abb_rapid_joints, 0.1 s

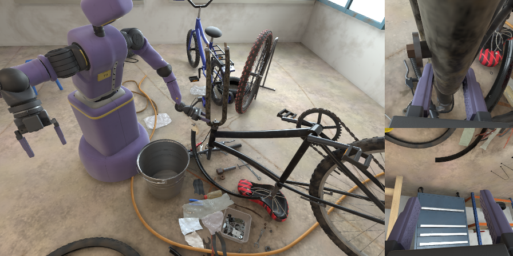R joints 129 95 -82 112 -97 89 -149, 405 -382 716, 45 -13 -88, 26 97 -1, 68. L joints 38 41 -65 52 -61 -47 149, 444 375 342, 83 44 -35, 48 -88 1, 31. Torso joints 5. Camera 941 -457 1158, -43 59 -68, 79 61 3
T_ROB_R: MoveAbsJ [129.2,94.5,-82.4,111.9,-97.2,88.9,-149.1], vmax, fine, tool0;
T_ROB_R: g_MoveTo 68.0;
T_ROB_L: MoveAbsJ [37.6,41.2,-65.1,52.4,-60.6,-46.8,148.7], vmax, fine, tool0;
T_ROB_L: g_MoveTo 31.2;
Set_torso [5.4];

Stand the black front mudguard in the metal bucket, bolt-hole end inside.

T_ROB_R: MoveAbsJ [129.2,94.6,-82.4,112.0,-97.2,88.9,-149.0], vmax, fine, tool0;
T_ROB_L: MoveAbsJ [38.4,41.7,-67.5,54.6,-58.2,-48.8,146.5], vmax, fine, tool0;
T_ROB_L: g_MoveTo 0.0;
